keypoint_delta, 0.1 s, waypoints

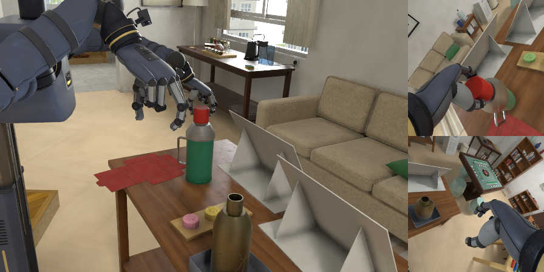R -76 228 637, 0 100 0, 90 0 -44, 65, tips 15 7 124, 24 86 126, 6 86 126, -10 40 66, -22 39 60. L 10 453 1354, 0 100 0, -100 0 -1, 55, tips 14 -12 124, 24 -81 126, 6 -82 125, -10 -43 56, -22 -42 51. Camera 749, 2 38 93, 100 -5 0

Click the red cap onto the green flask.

R500500501504499498496499502t500500500i500500500m500499500r500501499l500500499 L502514502513499500485499500t502471494i499516498m500515497r500500500l500500500
